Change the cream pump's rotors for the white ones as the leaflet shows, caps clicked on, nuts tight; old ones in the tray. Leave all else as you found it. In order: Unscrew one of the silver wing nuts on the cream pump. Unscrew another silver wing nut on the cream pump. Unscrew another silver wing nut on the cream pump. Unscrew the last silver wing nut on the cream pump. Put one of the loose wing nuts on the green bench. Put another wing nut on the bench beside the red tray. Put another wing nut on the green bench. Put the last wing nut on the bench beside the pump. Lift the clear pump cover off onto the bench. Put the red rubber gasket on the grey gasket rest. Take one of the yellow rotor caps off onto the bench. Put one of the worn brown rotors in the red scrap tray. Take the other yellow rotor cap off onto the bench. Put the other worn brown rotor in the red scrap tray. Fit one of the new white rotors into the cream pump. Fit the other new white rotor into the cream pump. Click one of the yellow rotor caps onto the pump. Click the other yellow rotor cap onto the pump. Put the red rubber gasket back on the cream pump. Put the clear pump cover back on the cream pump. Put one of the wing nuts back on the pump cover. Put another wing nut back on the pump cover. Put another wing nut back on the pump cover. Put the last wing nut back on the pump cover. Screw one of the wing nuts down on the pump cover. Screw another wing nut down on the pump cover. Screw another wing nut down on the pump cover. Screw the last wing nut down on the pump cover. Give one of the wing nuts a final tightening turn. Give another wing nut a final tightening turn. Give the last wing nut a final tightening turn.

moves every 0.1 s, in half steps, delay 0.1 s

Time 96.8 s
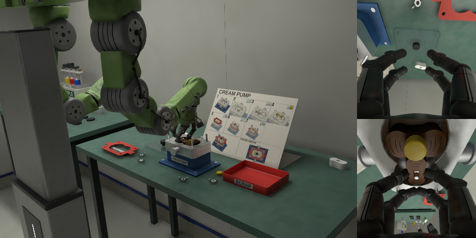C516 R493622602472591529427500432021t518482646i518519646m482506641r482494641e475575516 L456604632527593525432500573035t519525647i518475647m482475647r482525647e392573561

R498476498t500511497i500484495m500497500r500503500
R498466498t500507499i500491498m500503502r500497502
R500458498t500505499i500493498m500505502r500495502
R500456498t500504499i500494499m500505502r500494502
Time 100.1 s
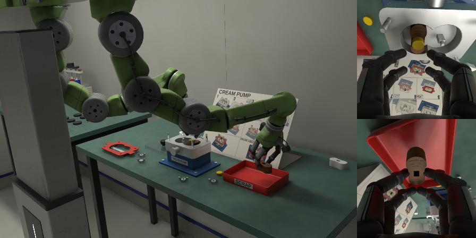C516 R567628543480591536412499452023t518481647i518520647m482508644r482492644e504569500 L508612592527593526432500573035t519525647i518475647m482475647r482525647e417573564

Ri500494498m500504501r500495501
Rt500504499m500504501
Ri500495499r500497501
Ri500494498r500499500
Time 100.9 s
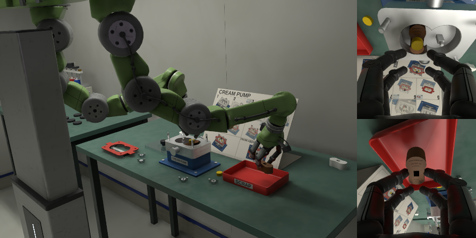C516 R567628544481592535412500452023t518481647i518520647m482513645r482487645e504569500 L507612593527593526432500573035t519525647i518475647m482475647r482525647e416573564

hold
hold
R496516498 L498510500
R494534498 L498520498
R494542498 L498526498
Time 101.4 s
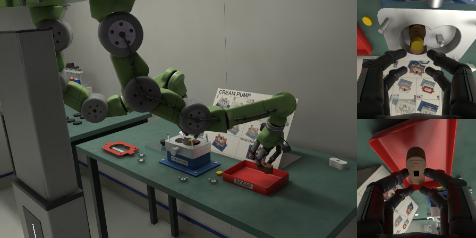C516 R567629543481592535412500452023t518481647i518520647m482513645r482487645e504569500 L507613593527593526432500573035t519525647i518475647m482475647r482525647e416574564

R498538500 L498526500t500497500i500503500m500503500r500497500
R498534500 L496522500t500492500i500508500m500508500r500491500
R498528500t500504499i500495499m500499500r500501500 L496512500t500488500i500512500m500512500r500488500
R496516500t500501500i500498500m500499500r500501500 L496506500t500488500i500512500m500512500r500488500
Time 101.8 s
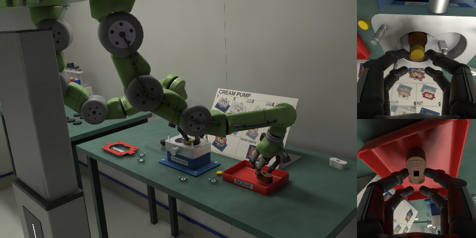C516 R567639543480591535412500452023t518481647i518520647m482513645r482487645e505571501 L507619593527593526432500573025t519520647i518479647m482479647r482521647e415575564

Rt500499500i500501500m500501500r500499500 Lt500498498i500503498m500503498r500497498
Rt500499500i500501500m500502500r500498500 Lt500490494i500515492m500512493r500488493
Rt500498499i500502499m500503500r500497500 Lt500482490i500527485m500521487r500479487
Rt500497500i500502500m500504500r500496500 Lt500479490i500531484m500524487r500476487
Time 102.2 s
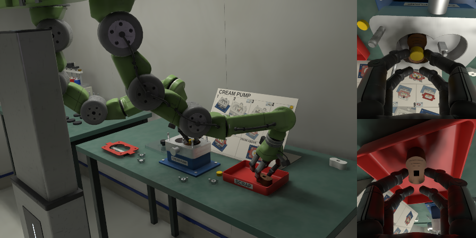C516 R566640543481592535412500452026t518479647i518521647m482513645r482487645e505571501 L507619593527593526432500573020t519518646i518482646m482488644r482512644e415575564

Rt500495500i500505500m500508501r500492501 Lt500477490i500531484m500519490r500481490
Rm500508501r500492501
Rt500498500i500502500m500507501r500493501
Rm500505501
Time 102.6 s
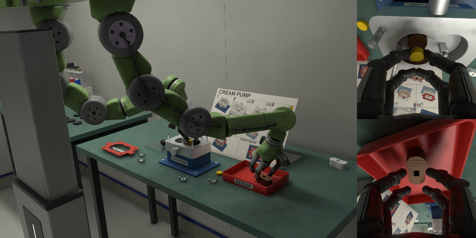C516 R566640543481592535412500452034t518475647i518525647m482520646r482480645e505571501 L507620593527593526432500573017t519517646i518483645m482495641r482505641e415575564

Rr500497501 Lt500483493i500523490m500511495r500489495
Lt500490497i500514496m500502500r500498500
hold
hold
Li500515494
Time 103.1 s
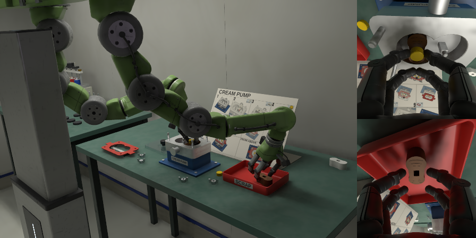C516 R566640543481592535412500452035t518474647i518526647m482524646r482475647e505571501 L507619593527593526432500573019t519518646i518483646m482494643r482506643e415575564

R498490498
R498482498 Li500516494m500504498r500495498
R498472500 Lt500488495m500505497
R496466502500502500500t500501500i500499500 Lt500487495i500517493r500494497
R494468504500506500500 Lm500506497
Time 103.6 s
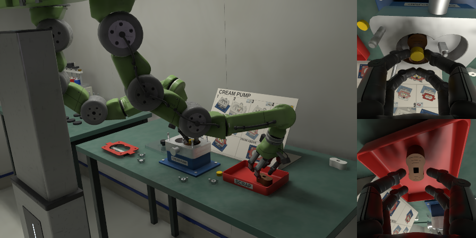C516 R566637543481592535412500453035t518474647i518526647m482524646r482475647e504571500 L507620593527593526432500573019t519518646i518483646m482494642r482506643e415575564

R488476507500514500500 Li500518493r500493497
R483476511500522500500 L498496500
R479474515500530500500 L498494500
R477472515500534502500 L498490500
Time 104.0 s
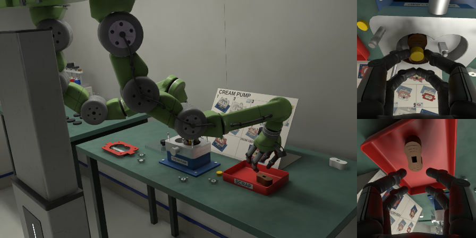C516 R565631545485592537408500462033t518475647i518525647m482524646r482475647e500573500 L507619593527593526432500573018t519518646i518483646m482494642r482506642e415575564

R477472515500536502500 L496488500t500486494i500519492m500508497r500492496
R477472515500536500500 L498486500t500483493i500523490m500511495r500489495
R475470515500536500500 L498482498t500481492i500527487m500514493r500486493
R475470517500536500500 L496478498t500479490i500529485m500517490r500483490
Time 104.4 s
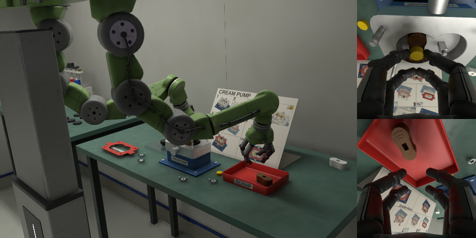C516 R561625548495592539401500487033t518475647i518525647m482524646r482475647e491576499 L507618593527593526432500573018t519517646i518483646m482494642r482506642e415575564

R477472517500536500500 L496476500t500481491i500528486m500515491r500485491
R477472515500536500500 L496474500t500485493i500522490m500510495r500490495
R479474515500532500500 L496478500t500487495i500518492m500506497r500494497
R484484509500520500500 L498486500t500489496i500516494m500504499r500496499
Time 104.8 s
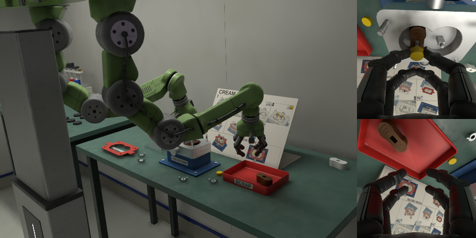C516 R557619552506592539401500515033t518475647i518525647m482524646r482475647e483579498 L507613593528593526432500573017t519517646i518483646m482495642r482505642e416574564

Re506528506 L498494500t500491496i500514495m500502499r500498499
R498498500 Lt500491497i500513496m500501500r500499500
Lt500492497i500511496
Lm500501500r500500499
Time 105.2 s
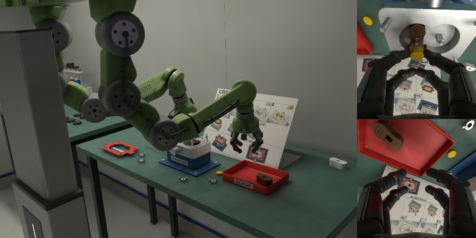C516 R556617553510592538403500523033t518475647i518525647m482524646r482475647e481579498 L507611593527593526432500573018t519518646i518483646m482493643r482506643e417573564

Li500511496m500500499
R496502500 L492502500502504500500t500493498i500510497m500499500r500501500
L486500499502512500500i500510496
L480496497500520500500t500491497i500512496m500502500r500498500
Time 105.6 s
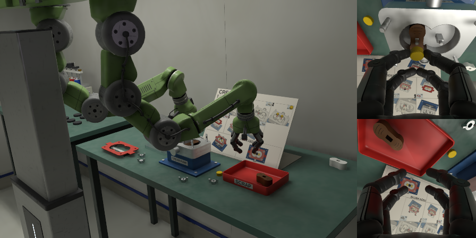C516 R556618553509592538403500523033t518475647i518525647m482524646r482475647e481579498 L506612593528593526433499575019t519518647i518483646m482492643r482508643e415574564

L474494497500530500500
L468492498500536500500
L466492496500538500500t500492497i501511496m500501500r500499500
L466492496500538500500i501510497m500499500r500501500
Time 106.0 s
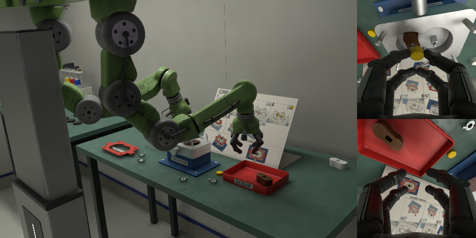C516 R556618553509592538403500523033t518475647i518525647m482524646r482475647e481579498 L502611592532593520449499586019t519518647i518483646m482493643r482507643e410574564

L466492496500538500500t500493497i501509497
L464492496500538500500i501508497m500498500r500501500
L464492496500538500500t500494498
R490496507498504500500 L464492496500538500500t500493498i501510497m500501500r500499500
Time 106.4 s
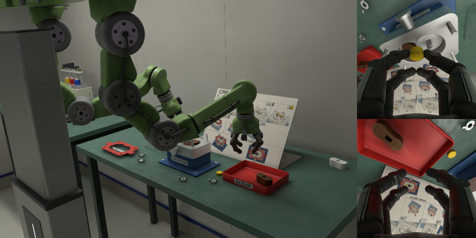C516 R555618553509592538403500523033t518475647i518525647m482524646r482475647e481579498 L495609591537592510476499597019t519518646i518482646m482492643r482508643e402575563

R473492520498508500500 L464492496500538500500t500492497i501513495m500503499r500497499
R454486537500514500500 L464494496498538502500t500491497m500504499
R437478552500522500500 L464494496500538500500t500490497i501514496m500504499r500496499
R425474562500526500500 L462498496500538500500i501513496m500503499r500497499
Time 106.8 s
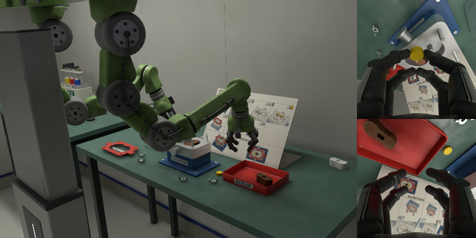C516 R549616558512592537405500531033t518475647i518525647m482524646r482475647e475580498 L487608590538593497507500600019t519518646i518483646m482493643r482507643e395574562

R422474566500526500500 L462502494500538500500i501512496m500502499r500498499
R420476567500526502500 L464508496500540500500t499492497i501511496m500501500r500499500
R420476567500528502500 L464518496500540502500t499493498i501509497m500498501r500502501
R420480569500528502500 L464528496500538502500t500494498i501508497m500497501r500503501
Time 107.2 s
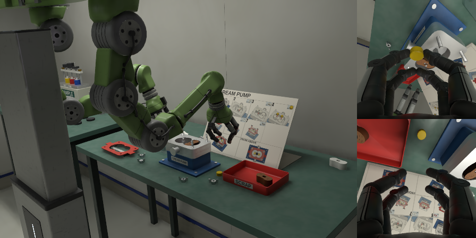C516 R533611573519592533413500550033t518475647i518525647m482524646r482475647e470581500 L479609589536592487536499593019t518517647i518482647m482493643r482507643e392573560

R418488569500528502500 L464536494500538500500t500495498i501507498m500497501r500503501
R419500565500526500500 L464546494500538500500i501506498m500497501r500503501
R423512558500524500500 L462554494500538500500t500496498i501506498
R439520547502520502500 L462558494500538500500t500495498i501507498m500499500r500501500
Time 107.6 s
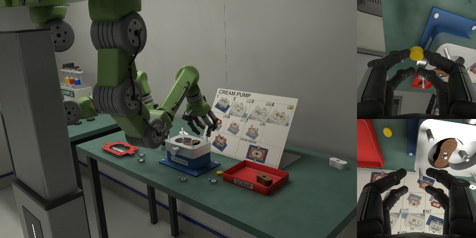C516 R518609585525593528424501565033t518475647i518525647m482524646r482475647e468580504 L473616588531593478558500582019t518518647i518482647m482490644r482510644e390573559

R458526530502514502500 L460564494500538500500t500494498i501509497m500501499r500499499
R477522515500508502500 L462568496500538500500t500492498i501511497m500504499r500496499
R490512505 L464570496502538500500i501512496m500504499r500496499
R498502500502500500500 L472564496502530500500t500492497i500513496m500504499r500496499
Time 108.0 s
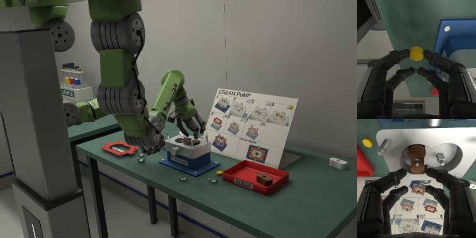C516 R508614593528593525432501573033t518475647i518525647m482524646r482475647e466581508 L463632586523592469581500559019t518517647i518482647m482491644r482509644e388575558

L480556497502520502500i500511496m500501499r500499499
L488538497500512500500t500494498i500508498m500498501r500502501
L496516498t500495498i500507498m500497501r500503501
Lm500497501r500503501
